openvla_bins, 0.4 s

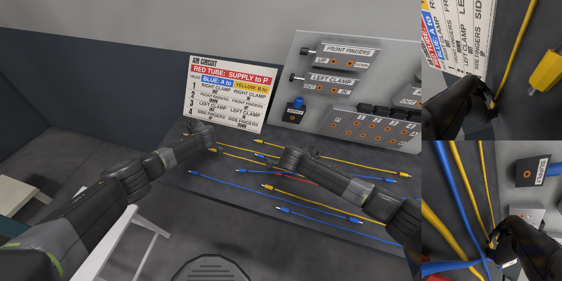R 425 102 724, 69 60 41, 30 -75 59, 10, tips 13 29 124, 15 65 125, 6 44 74, -10 40 66, -22 39 59. L -105 -28 843, -66 28 70, -31 74 -59, 11, tips 12 -29 124, 15 -65 125, 6 -44 74, -10 -40 66, -21 -39 59. Base. Head 0 48. Camera 620, 0 -67 -74

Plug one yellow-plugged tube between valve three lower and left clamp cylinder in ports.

128 128 128 128 128 128 10 128 132 128 129 124 128 128 128 128 128 128 128 128 128 128 128 128 128 128 128 128 13 127 124 128 129 132 128 128 128 128 128 128 128 128 128 128 128 128 128 128 128
